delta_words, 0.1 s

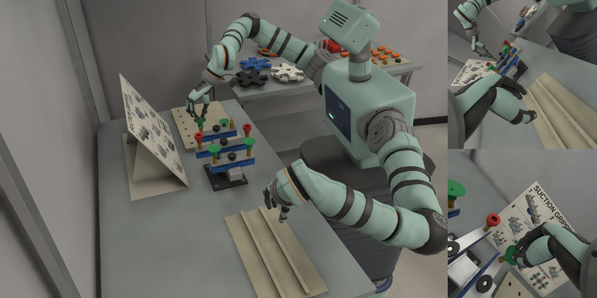R -98 567 980, 0 100 0, -93 0 -37, 7, tips 13 29 104, 18 48 105, 3 48 105. L 110 611 584, -1 100 0, 31 0 -95, 36, tips 13 -15 104, 18 -64 105, 3 -63 105. Base. Camera 750, -2 58 81, 100 3 0

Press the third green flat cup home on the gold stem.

R close 6t500506498i500497499m500498499 L right 0 open 1t500500500
